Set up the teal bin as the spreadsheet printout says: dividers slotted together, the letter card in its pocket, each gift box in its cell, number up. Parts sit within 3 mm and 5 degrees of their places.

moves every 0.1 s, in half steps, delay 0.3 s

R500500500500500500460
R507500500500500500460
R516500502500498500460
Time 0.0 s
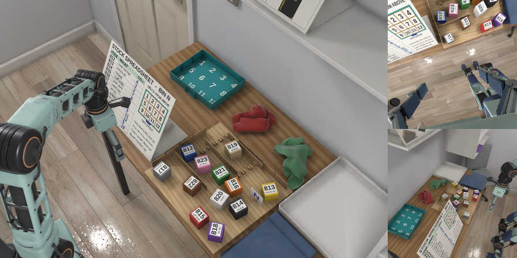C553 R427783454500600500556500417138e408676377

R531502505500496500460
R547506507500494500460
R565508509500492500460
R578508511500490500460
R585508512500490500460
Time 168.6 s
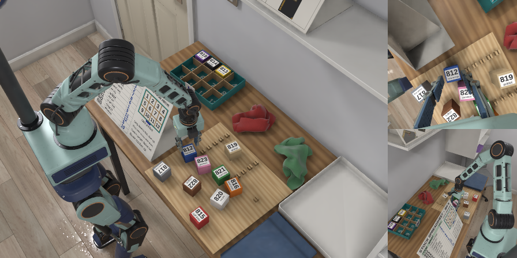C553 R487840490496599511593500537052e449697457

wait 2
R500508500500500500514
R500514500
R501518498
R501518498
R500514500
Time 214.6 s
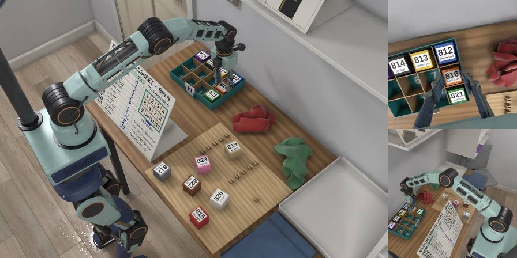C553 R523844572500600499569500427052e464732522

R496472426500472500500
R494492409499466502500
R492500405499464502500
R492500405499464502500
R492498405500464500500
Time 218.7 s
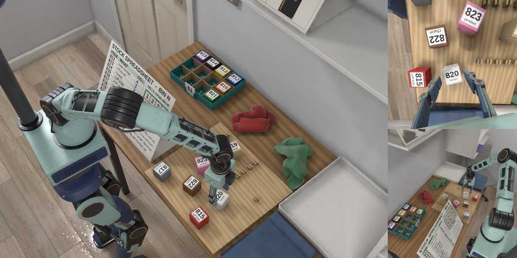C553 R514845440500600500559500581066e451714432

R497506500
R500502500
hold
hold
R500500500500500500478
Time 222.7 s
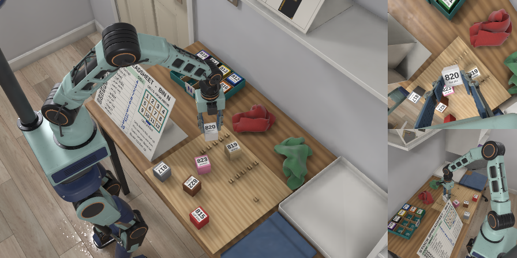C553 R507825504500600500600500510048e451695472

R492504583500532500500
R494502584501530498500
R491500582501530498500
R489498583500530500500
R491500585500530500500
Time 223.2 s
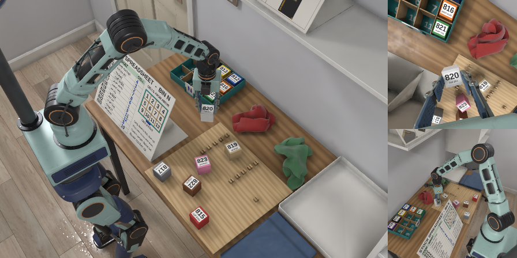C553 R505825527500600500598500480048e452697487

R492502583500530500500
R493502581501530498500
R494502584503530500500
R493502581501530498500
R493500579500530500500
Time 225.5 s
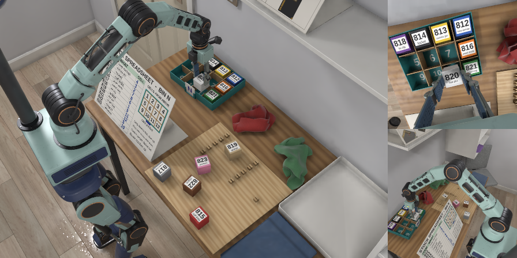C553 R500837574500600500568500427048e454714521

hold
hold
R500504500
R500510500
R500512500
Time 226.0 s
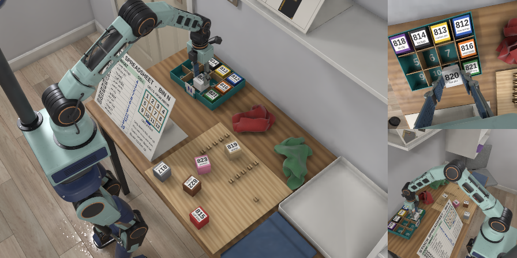C553 R500837574500600500568500427048e454714521

R501510498
R501508498
R500510497
R498510499
R500512500
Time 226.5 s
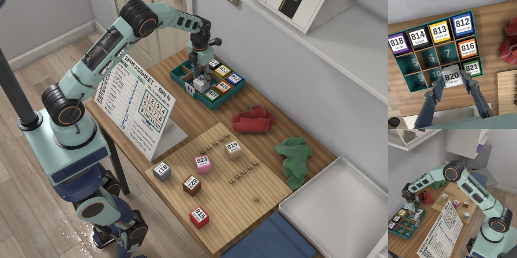C553 R500840574500600500568500427048e455716521

R502512501
R502510501
R500510500
R500510500
R500510500
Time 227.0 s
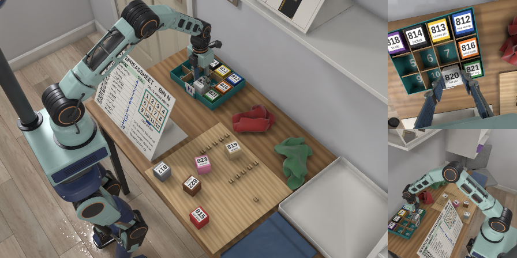C553 R500843574500600499568500427048e456718522

R500510500
R500512500
R500512500
R500510500
R498508499
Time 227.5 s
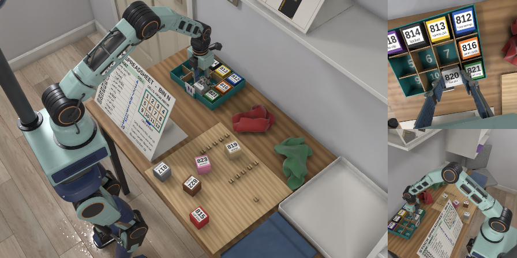C553 R500846574500600500568500427048e457719523

R497508500
R499510502
R502512501
R500500500
hold
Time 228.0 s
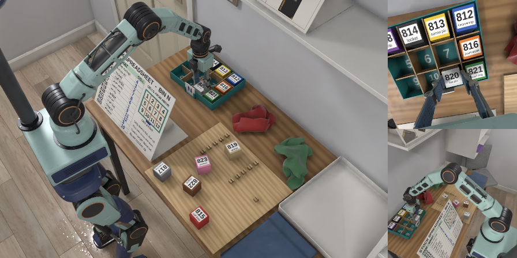C553 R500848574500600500568500427048e457721523

hold
hold
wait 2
R500500500500500500515
R500500500500500500504
hold
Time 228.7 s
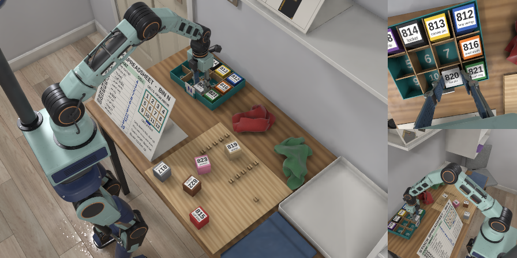C553 R500848574500600500568500427048e457720523

hold
hold
hold
R500490500
R500476500
R500458500
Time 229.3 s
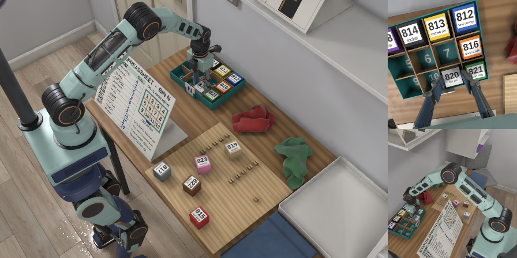C553 R500848574500600500568500427052e457720523

R502448494
R509444474
R515450452
R521466426499502502500
R525484407
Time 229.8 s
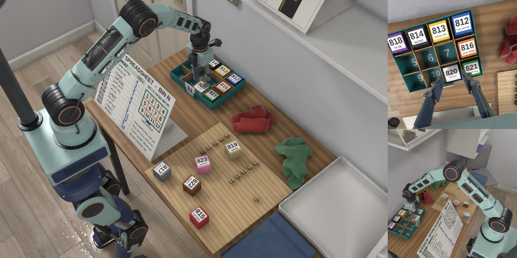C553 R500837571500600500568500427052e454713519

R527494401500502500500
R527496401500502500500
R525496403
R526496398499502502500
R526496398499504502500
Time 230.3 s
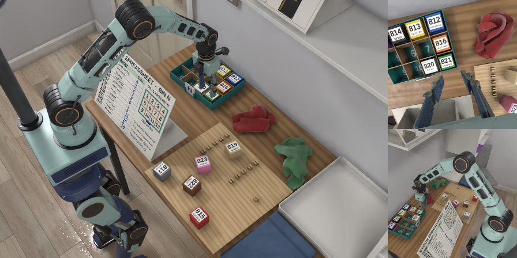C553 R507832548500600500567500426052e455705505

R525494397
R516494398
R508496400
R496500399498502499500
R484502402
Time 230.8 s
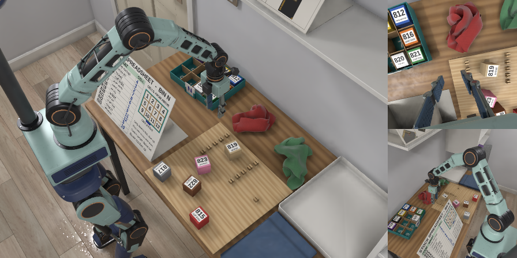C553 R513830520499600500566500425052e456701490

R479502399500502500500
R479500396
R480500397
R478500400e482490446
R479500402
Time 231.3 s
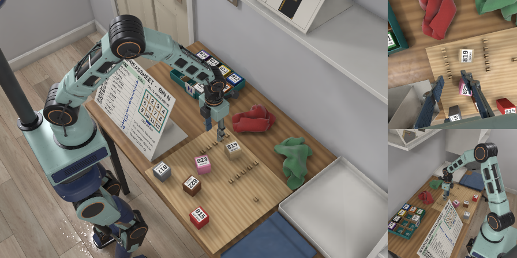C553 R510830492500600500565500424052e452696476

R479498402499502502500
R480502404
R481502400
R479502399498502499500
R478502400
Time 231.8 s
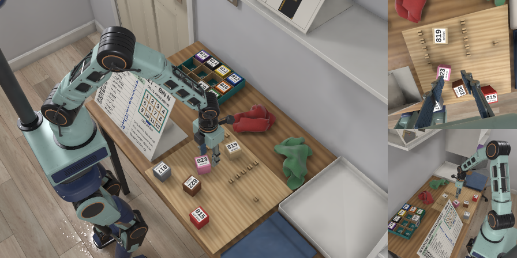C553 R504830465500600500564500423052e447694462

R476502399
R479500399
R481500403
R483504414500502500500
R487520436
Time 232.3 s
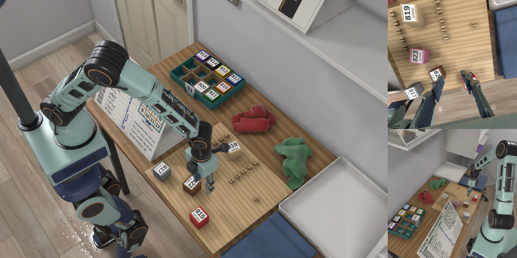C553 R498831437500600500563500423052e442695449

R492532463
R496534485
R500524497
R500514500
hold
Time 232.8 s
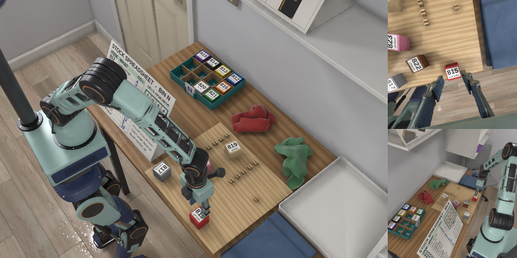C553 R495837422500600500563500422052e442699441

hold
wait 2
R500508500500500500514
R500518500
R500524500
R500524500
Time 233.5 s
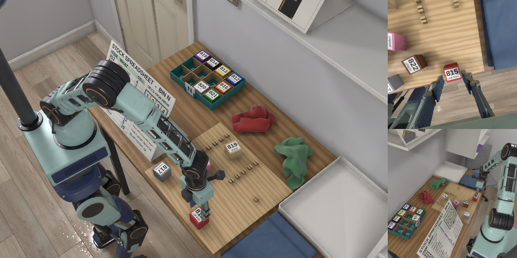C553 R495838422500600500563500422052e443700440

R500518500
R500516500
R500514500
R500510500
R498506499
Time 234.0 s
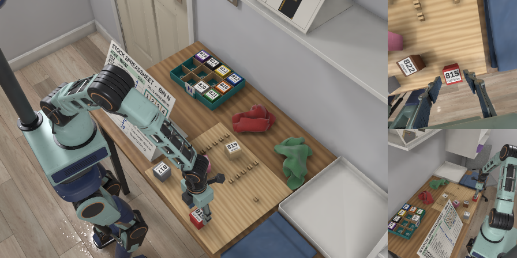C553 R495844422500600500563500422066e446704439

hold
R500500500
hold
hold
R500500500499500502478
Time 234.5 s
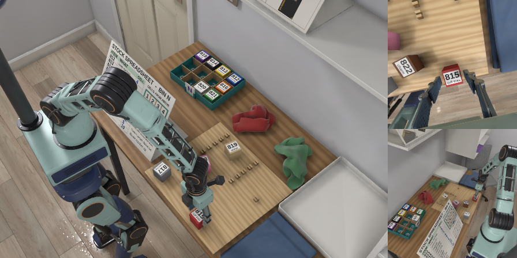C553 R495846422500600500563500422066e447704439

hold
R500500500500500500500
hold
hold
hold
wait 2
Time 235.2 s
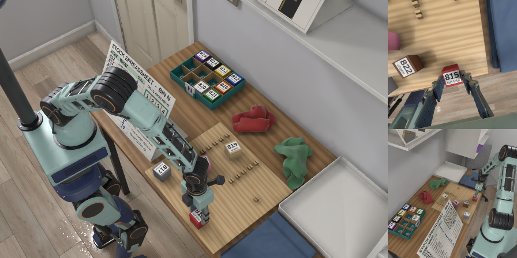C553 R495846422500600499563500422048e447704439

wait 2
R500492500
R500484500
R500472500
R502460501
R502452501
R502446501
R502446504
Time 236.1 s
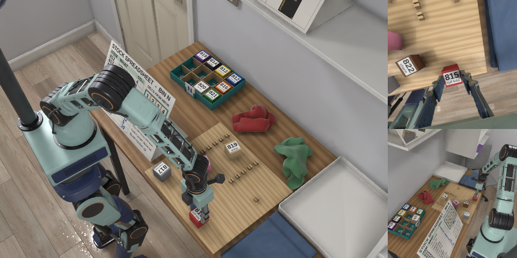C553 R495841422500600499563500422048e444701440

R503446510
R507452527
R511460550
R515476568
R517492579
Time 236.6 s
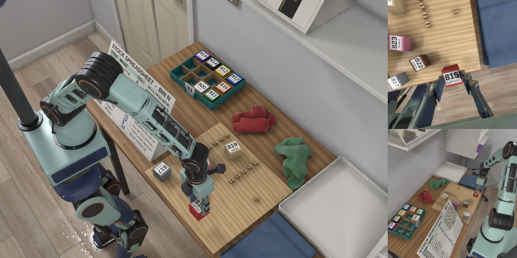C553 R496827424500600499563499422048e438693445

R519502583500498500500
R519502583e514500525
R519500580
R517500579
R516500580
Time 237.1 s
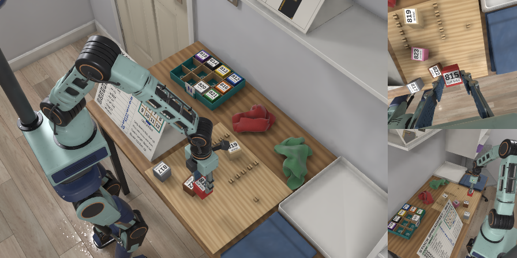C553 R500823444500600499563499423048e439691455

R517500583503498500500
R517500583
R518500584
R519500583
R521502581500498500500
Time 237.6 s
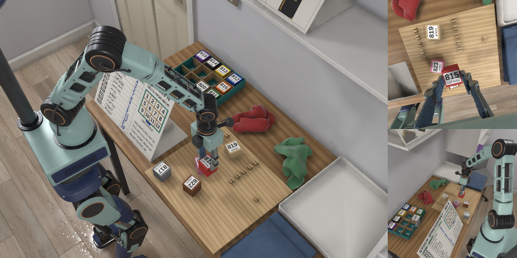C553 R505823466500600500564500423048e443691464

R521500581
R519500583
R519500583
R518500582
R516500580
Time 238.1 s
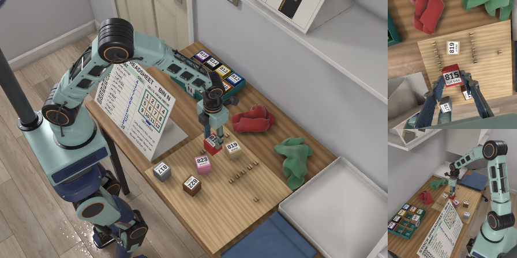C553 R510823489500600500565500424048e449694474

R517500583501498498500
R517500586
R514502584
R508500585
R502500583500498500500
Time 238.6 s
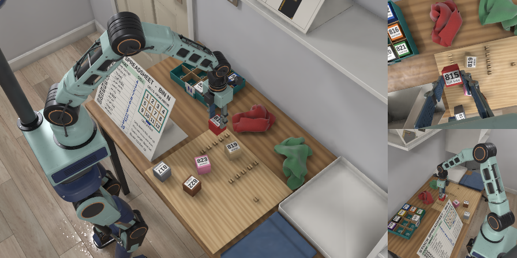C553 R515823511500600499565500424048e453698485

R498500582
R495502583
R495502583
R494502584501498498500
R493500586
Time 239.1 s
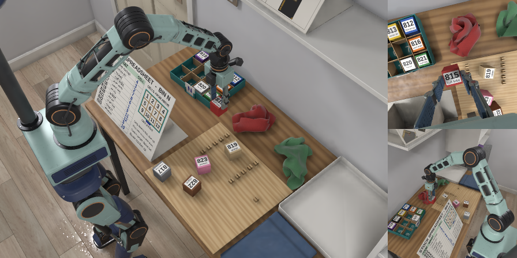C553 R516823534500600499566500425048e456703497

R492498583
R494498584502498501500
R495502585
R497504586
R496504581501498498500
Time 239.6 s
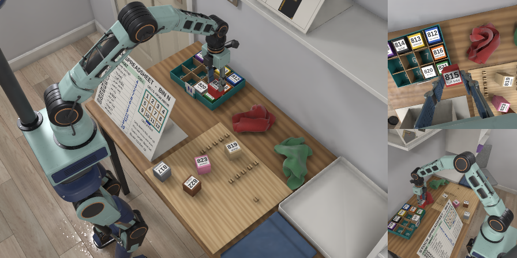C553 R514823557500600499567499425048e457709510

R494506577
R495512573
R497526552e508542530
R497536528
R500538510
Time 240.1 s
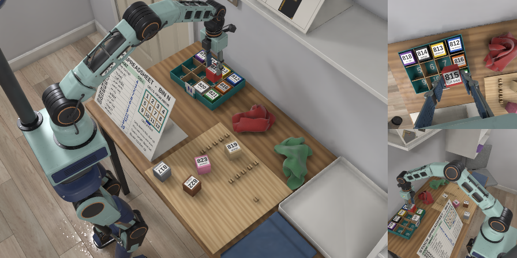C553 R513825580500600500568500426048e457720523

R499534504
R500528500
R500520497
R500510497
hold
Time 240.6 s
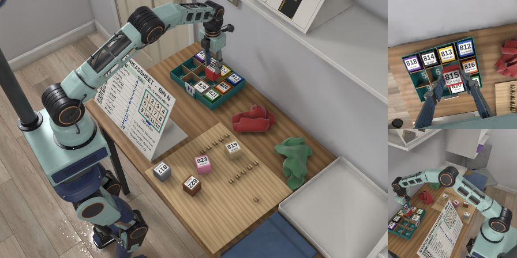C553 R512834585500600500568500426048e459727526

hold
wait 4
R500502500
R500506500
R498510499
R497510500500498500500
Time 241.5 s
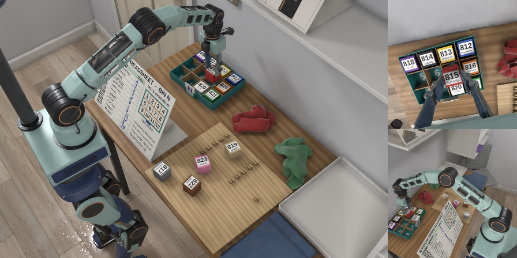C553 R512836585500600500568500426048e459728526

R499510502
R500512500
R501512498
R498512499
R498510499
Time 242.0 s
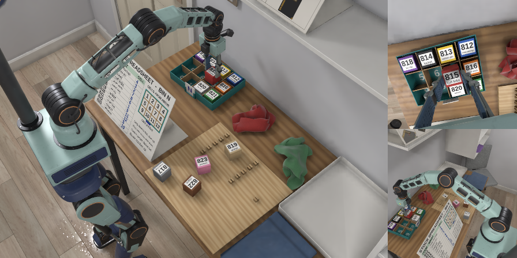C553 R512839585500600500568500427048e460729527

R500510500
R500510500
R500510500
R500510500
R500510500
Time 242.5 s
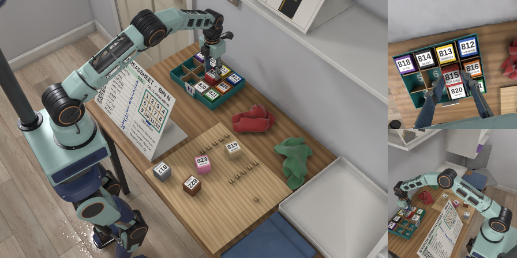C553 R512842585500600500568500427048e460731527

R500510500
R500510500
R500512500
R500512500
R500510500
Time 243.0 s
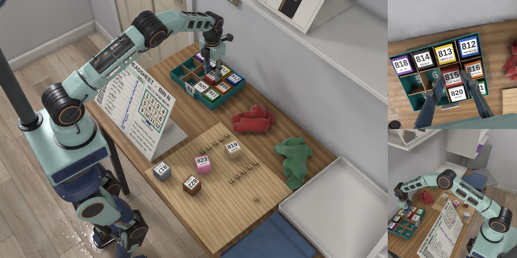C553 R512845585500600500568500427048e461732527

R500508500
R500510500
R500510500
R500500500
hold
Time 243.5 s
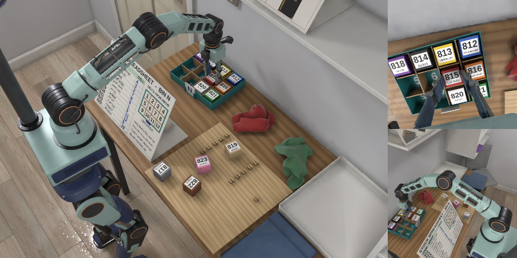C553 R512847585500600500568500427048e461734528

hold
hold
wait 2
R500500500500500500515
R500500500499500502504
hold
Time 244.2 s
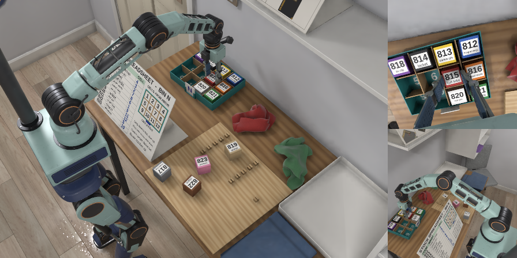C553 R512847585500600500568500427048e461734528

R499500502500500500500
hold
hold
hold
hold
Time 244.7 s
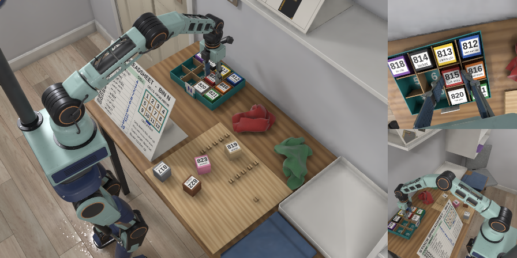C553 R512847585500600500568500427052e461734528

hold
R501490498
R501476498
R501458498
R501448496
R503444475500494500500
R503448448500486500500
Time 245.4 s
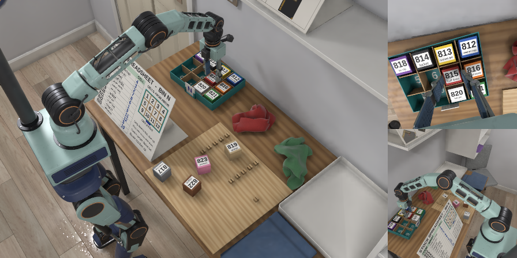C553 R512842585500600500568500427052e460731527

R504468419500478500500
R506492403499474502500
R505502397499472502500
R503500396499472502500
R503498396499474502500
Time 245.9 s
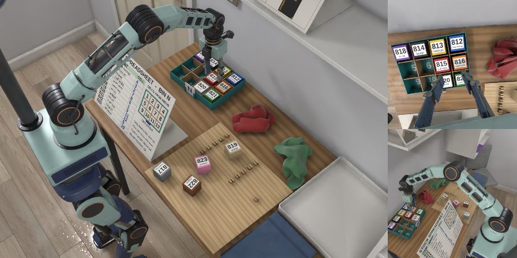C553 R513832568500600500579500438052e460717515

R505498400499474502500
R503498399499472502500
R502496398499472502500
R502494398500472500500
R500494397500472500500
